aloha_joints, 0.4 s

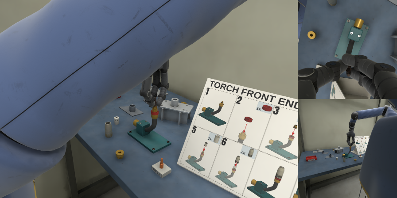R joints 126 13 -103 115 -71 30 167, 579 97 175, 0 -1 -100, 89 45 -1, 0, tips 0 -11 175, 15 -1 173, -15 12 178. Torso joints 555. Camera 212 -502 495, 46 79 -41, 87 -49 2
[2.196, 0.222, -1.792, 2.015, -1.237, 0.518, 2.917, 0.00, 0.000, -0.011, 0.175, 0.015, -0.001, 0.173, -0.015, 0.012, 0.178, 0.555]

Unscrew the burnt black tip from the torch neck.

[2.200, 0.220, -1.795, 2.013, -1.233, 0.520, 2.839, 0.00, 0.000, 0.021, 0.157, 0.015, -0.016, 0.165, -0.015, -0.016, 0.163, 0.555]
